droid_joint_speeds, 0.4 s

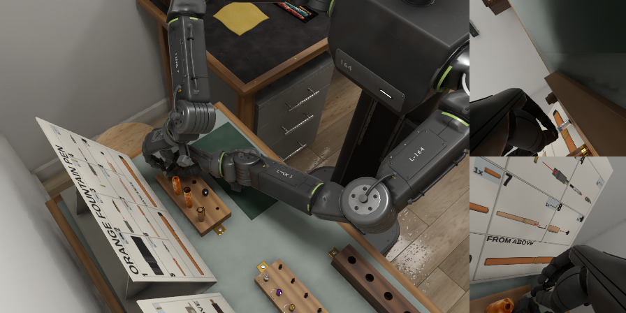R joints 107 28 -129 95 72 -76 119, 569 -197 103, -6 0 -100, 65 -76 -4, 7, tips 11 29 104, 20 48 105, 5 50 104, -8 34 49, -18 34 44. L joints 62 4 -100 77 -35 -26 24, 556 -195 54, 94 -25 -24, 26 97 0, 0, tips 13 -36 103, 14 -44 104, 6 -37 56, -9 -35 49, -18 -34 45. Torso joints 739. Base. Camera 791 345 917, -37 -45 -81, -78 63 0

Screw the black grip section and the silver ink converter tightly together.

[-0.09, 0.65, 0.17, 0.26, -0.31, 1.08, -1.93, 0.81, 0.001, -0.009, 0.000, 0.000, 0.011, 0.000, 0.000, 0.008, 0.001, 0.000, 0.000, 0.000, 0.000, 0.000, 0.000, -0.02, 0.00, 0.01, -0.01, -0.03, 0.01, 0.01, 1.00, 0.000, 0.000, 0.000, 0.000, 0.000, 0.000, 0.000, 0.000, 0.000, 0.000, 0.000, 0.000, 0.000, 0.000, 0.000, 0.005, 0.000, 0.000, 0.000]
